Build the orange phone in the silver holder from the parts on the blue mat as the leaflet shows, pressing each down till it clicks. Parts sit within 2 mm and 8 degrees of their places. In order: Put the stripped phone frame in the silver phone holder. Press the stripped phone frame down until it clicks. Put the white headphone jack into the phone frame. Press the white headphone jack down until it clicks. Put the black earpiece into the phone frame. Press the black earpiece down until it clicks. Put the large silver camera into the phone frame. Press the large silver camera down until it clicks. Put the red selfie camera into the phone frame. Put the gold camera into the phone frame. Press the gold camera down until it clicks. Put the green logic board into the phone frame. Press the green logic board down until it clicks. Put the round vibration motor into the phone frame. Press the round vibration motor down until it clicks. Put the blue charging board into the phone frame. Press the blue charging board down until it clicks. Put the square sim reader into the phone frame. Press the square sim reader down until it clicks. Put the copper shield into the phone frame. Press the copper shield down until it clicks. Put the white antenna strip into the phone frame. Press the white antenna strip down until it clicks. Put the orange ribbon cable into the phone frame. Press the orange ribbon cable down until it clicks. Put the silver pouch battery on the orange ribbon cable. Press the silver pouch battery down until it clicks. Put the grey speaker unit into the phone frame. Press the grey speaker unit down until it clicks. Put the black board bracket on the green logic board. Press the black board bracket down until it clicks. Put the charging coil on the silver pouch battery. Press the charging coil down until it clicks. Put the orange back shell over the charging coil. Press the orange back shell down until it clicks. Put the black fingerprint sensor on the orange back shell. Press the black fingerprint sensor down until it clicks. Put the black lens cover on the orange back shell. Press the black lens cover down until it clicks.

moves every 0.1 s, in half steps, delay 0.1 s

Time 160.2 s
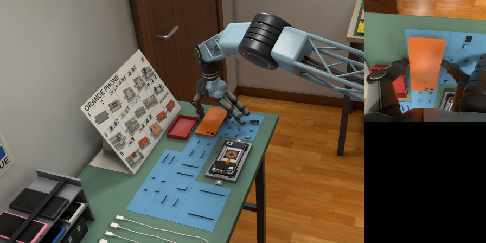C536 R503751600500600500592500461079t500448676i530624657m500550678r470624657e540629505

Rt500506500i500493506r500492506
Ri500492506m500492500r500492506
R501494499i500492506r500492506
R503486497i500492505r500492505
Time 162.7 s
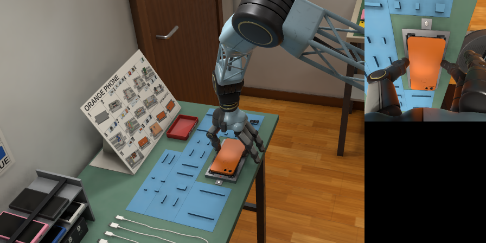C536 R515748543500600500592500461078t500448676i530600674m500549678r470600674e535593468

hold
R499500499500498500500
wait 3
Rt500503500m500496500
Rt500501500m500499500
Rt500499500m500501500
Rt500499500
Rt500499500m500501500
Rt500499500m500502500
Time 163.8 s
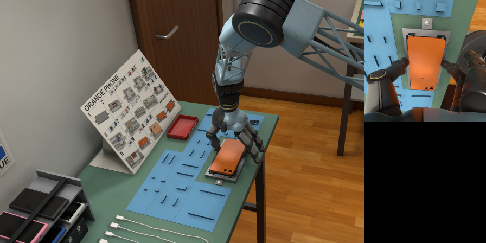C536 R515748543500600500592500462080t500447676i530600674m500550678r470600674e535593467

R500498500t500495500i500502499m500505500r500502499
Rt500490500i500513493m500508500r500513492
Rt500489500i500519488m500510500r500516490
R500500500t500493500i500518488r500518488
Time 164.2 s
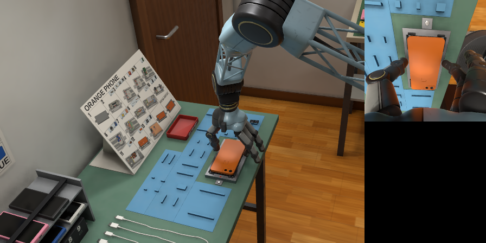C536 R515747543500600500592500462088t500443676i530603672m500554678r470603672e535593467

Ri500513490r500513491
Rr500509493
R500490500500500497500i500505496r500505496
R500474500499500496500r500503497
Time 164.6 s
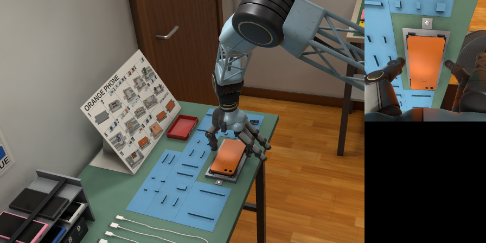C536 R515747543500600500592500462102t500436676i530622660m500561678r470622660e535593467

R507470493497500494500
R525484480
R537496469499500496500r500503497
R538498465499500496500e502486479
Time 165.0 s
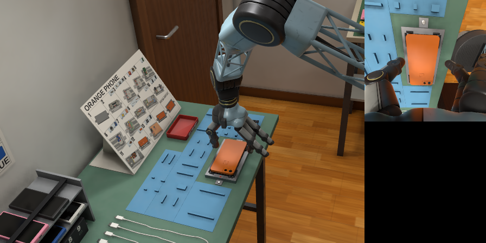C536 R517743541503600499592497462102t500436676i530625657m500562678r470622660e535590464

R535500465499500496500e502488479
R537502466499500496500e505486485
R529506473e502492490
R515514486
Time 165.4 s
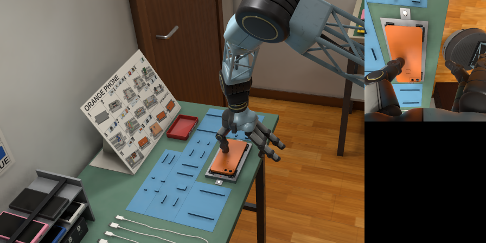C536 R525743533506600498592494462102t500436676i530625657m500562678r470622659e537586460

R503514497499500499500
R501508501
hold
hold
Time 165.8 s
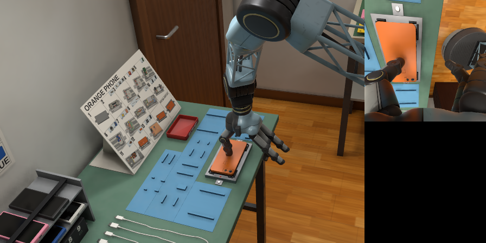C536 R527744532505600498592495462102t500436676i530625657m500562678r470622659e537586461

R500498508t500504500m500497500r500503497
R499488520t500507500m500494500
R501484545499500499500t500510500m500491500
R504488572499498501500t500510500m500489500r500503497
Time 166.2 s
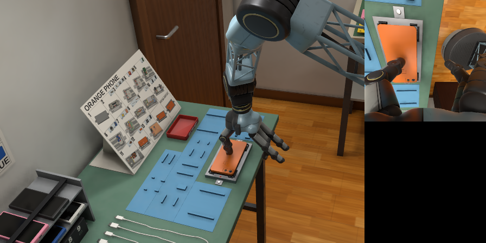C536 R527743534506600498592494462098t500438676i530625657m500559678r470622660e537586461

R507496599497498503500m500489498
R508500615t500506500m500488493
R509500622497500503500t500505500m500489488
R508500623498500504500t500507495m500489485
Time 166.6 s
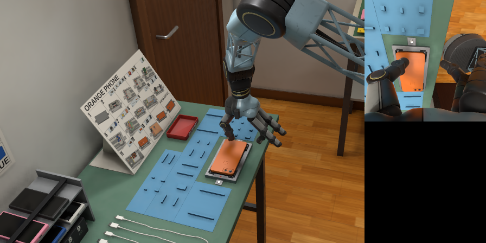C536 R528742553505600496593494463075t500447676i530625657m500546676r470621660e538592475

R509500625498498504500t500510489m500490488
R508500621498498504500t500511484m500490493
R506504622500500506500t500511485m500490497
R505512621500500506500t500509490m500490499
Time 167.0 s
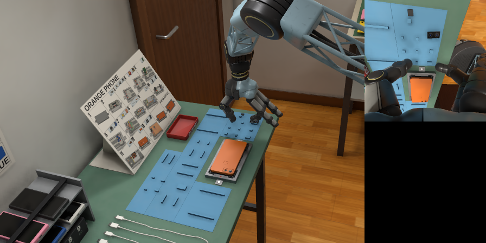C536 R530742580503600494593495464050t500458667i530625657m500532661r470621660e543602494

R506522601498500504500t500507496m500489500
R504530572498500504500t500505499m500495500e522560556
R501532543t500504501m500495500
R502528520t500504501m500496500
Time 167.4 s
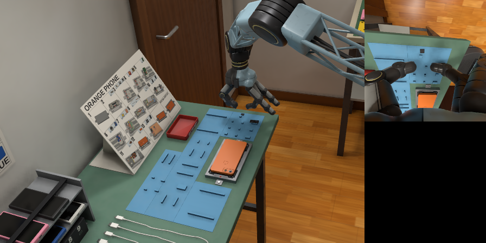C536 R531746602501600492593496465029t500468657i530625657m500521660r470621660e549617510

R501518507t500505501
Rt500507501
hold
Rt500505500
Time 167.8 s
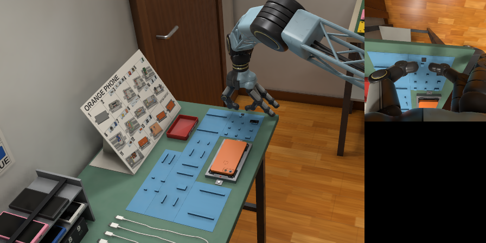C536 R532750605500600492593497465020t500473658i530625657m500517660r470621660e550621513

Rt500505500
hold
R500508500500498500500t500500499m500498499r500503497
R500522500500494500500t500502498i500496503m500495498r500500499
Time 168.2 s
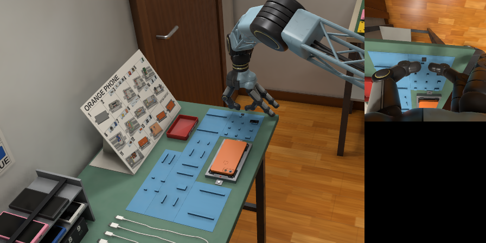C536 R532750605500600492593497464015t500479658i530625657m500517660r470621660e550621513

R500528500t500500499i500500499m500499500r500504496
R500522500t500502499i500499500m500498499r500504496
R500512500501498501500t500502501i500503497m500503501r500505496
R500506500r500505496
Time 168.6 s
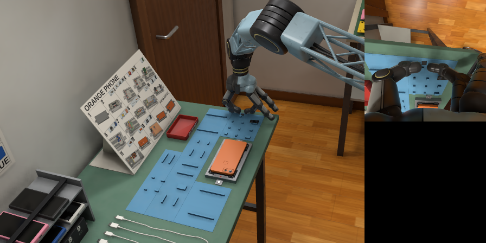C536 R532755605500600492594497467011t500480657i530623658m500514659r470619662e550624514

R500504500500500500500i500502499
Rr500504496
R500502500
hold
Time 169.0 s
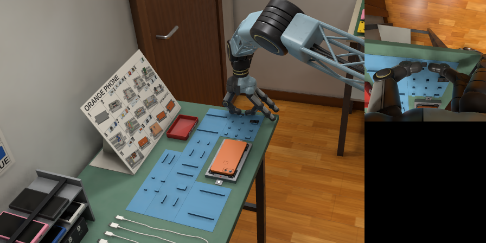C536 R532756605500600492595497468012t500481658i530626656m500516660r470623659e550624514

Rr500504496
Rr500503497
hold
Rt500504500m500497500r500504496
Rt500505500m500495500
Rt500505500
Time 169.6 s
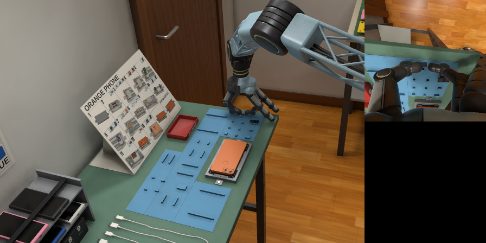C536 R532756605500600493595497468009t500483658i530625657m500515660r470620661e550624515

Rt500504500m500495500
Rt500500499i500499501m500498499r500504496
Ri500497502r500502498
Ri500496503r500501499
Ri500497503r500501499
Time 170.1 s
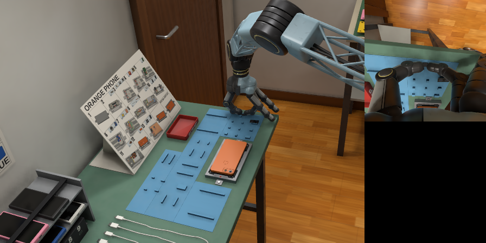C536 R532756605500600493595497468005t500485658i530625657m500513661r470620661e550624514

Ri500495504
hold
hold
R501492499t500501499i500497502r500502498
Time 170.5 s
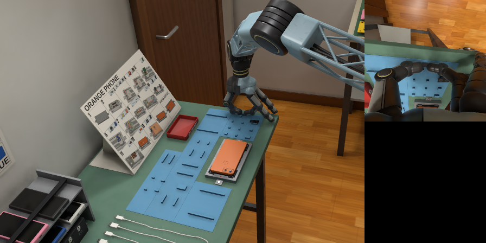C536 R532756605500600493595497468006t500484658i530617663m500513660r470617664e550624515

R506486497
R517480492500502500500
R533480486500506500500
R549486482500508500500
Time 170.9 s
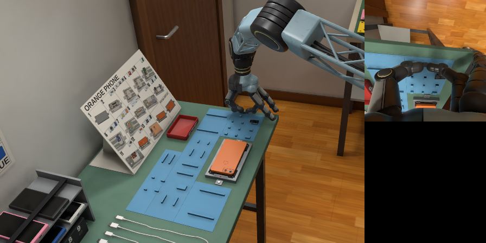C536 R534753604500600493594498466006t500484658i530615664m500513660r470614666e550621514

R555498480500508500500
R549512482499506499500
R536518486499504499500
R520518492
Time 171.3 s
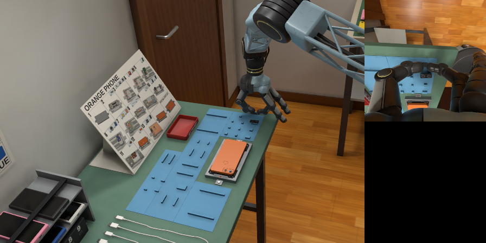C536 R545754600499600493592498462006t500484658i530615664m500513660r470614666e552615513

R509512498
hold
R500502500
hold
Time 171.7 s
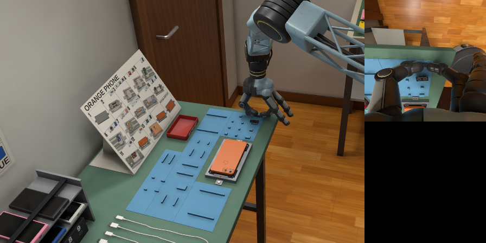C536 R546756599500600492592497461006t500484658i530615664m500513660r470614666e552615514

hold
Rt500501500r500504497
Rm500499500r500502499
Rt500499500m500501500r500501500
Rr500499501
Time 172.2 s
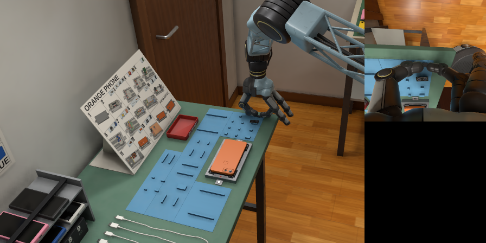C536 R546756599500600492592497461006t500484658i530615664m500513660r470616665e552615514

Rt500498500m500502500
Rt500498500i500504497m500503500r500503498
Rt500498500i500506495r500507494
Ri500507494
Ri500506495
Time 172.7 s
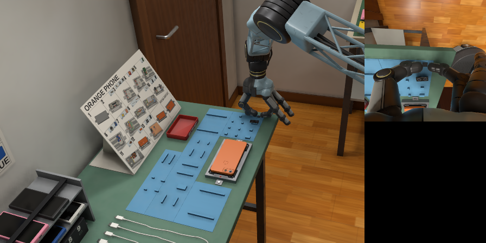C536 R547756599500600492592497461011t500482658i530619661m500516660r470617664e552615514

R500496500r500505496
R500490500r500505496
R500482500i500501499r500505496
R500478500r500504496
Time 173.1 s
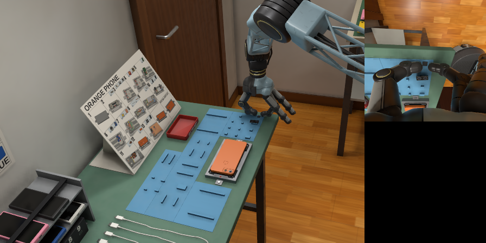C536 R546755599500600492592497461012t500482658i530624657m500516660r470621660e552615513

R500484500
Rr500503497
Rr500503497
hold
R500500497499500501500
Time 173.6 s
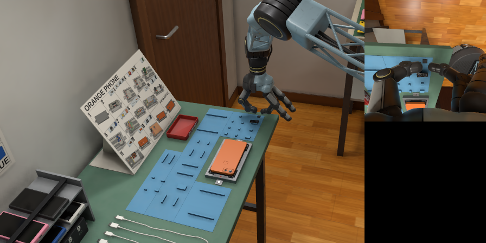C536 R546752599500600492592497461012t500481658i530624657m500516660r470621660e552613513

R500498497487500507500r500503497
R503496497474502513500
R506498503464502517500r500503497
R504500504460502521500r500503497
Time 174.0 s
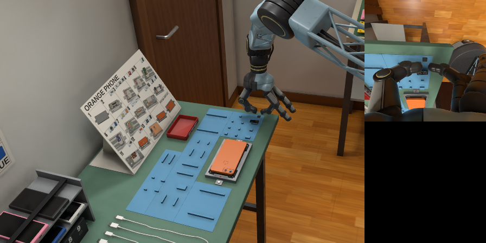C536 R546752598495598483592498461012t500481658i530624657m500516660r470620661e557614518

R504504504458502522500e569570578
R504506504460502521500r500503497
R503510503467502517500r500507494
R503512503475502515500r500507494
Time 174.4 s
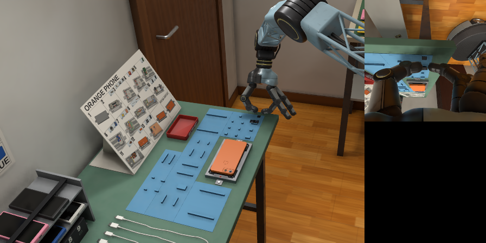C536 R547752598482588456592499460012t500481658i530624657m500516660r470618663e570627533

R501512501
R500512500
R499508499499500501500
R499508499
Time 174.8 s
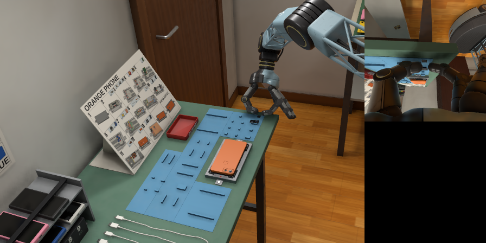C536 R547754599476581447591500459012t500481658i530624657m500516660r470624658e576636539

hold
hold
R500500500
hold
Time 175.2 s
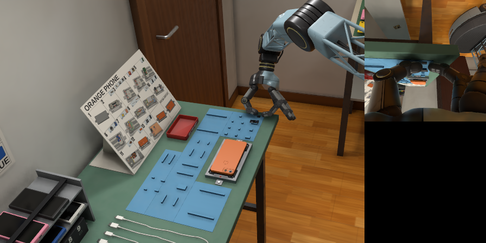C536 R547755599476581446591500459012t500482657i530624657m500516660r470625657e577637539

hold
hold
Rt500503500m500496500
Rt500505500m500495500
Rm500495500
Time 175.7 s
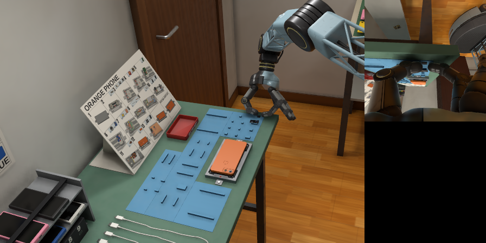C536 R547756599476581447591500459009t500482657i530624657m500515660r470625657e577637539

Rt500504500m500495500
Rt500499500i500500501m500498499
Rt500500499i500497503r500498502
Ri500495504m500498498r500496503
Ri500493506
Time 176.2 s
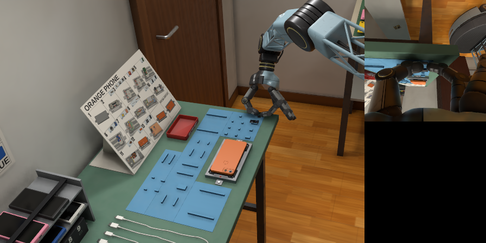C536 R547755599476581447591500459006t500484658i530624657m500513661r470624657e577637539

Ri500494505r500497502
Rr500495504
hold
hold
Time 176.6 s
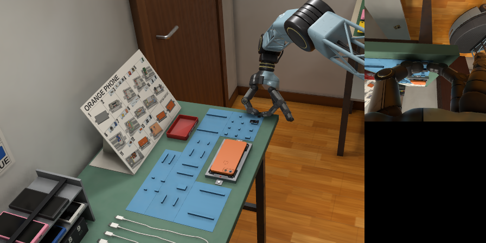C536 R547756599476581447591500459006t500484657i530617663m500513660r470619661e577637539

R501496499
R501492499
R500488500
R499486499501500499500
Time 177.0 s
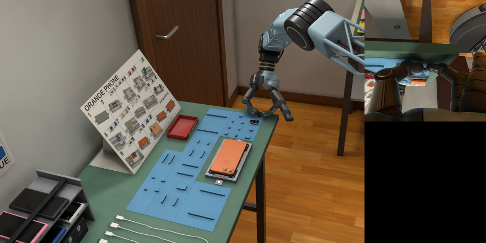C536 R547755599476581447591500459006t500484657i530616664m500513660r470616664e577636539

R499484499513500493500
R497484497527500488500
R496484496540500482500
R497488494551500475500
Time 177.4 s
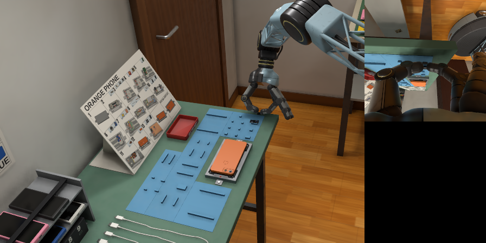C536 R547752599479587455591501459006t500484657i530616664m500513660r470616664e572628534

R497492494555500474500
R498494491555500474500
R499496493553500475500
R497498494552500474500
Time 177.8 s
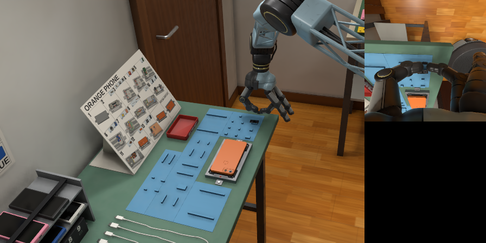C536 R547751598495599490591501459006t500484657i530616664m500513660r470616664e555611514

R497498494551500475500
R497502494549500476500i500499500m500498499
R499504496548500478500
R499504496548500478500
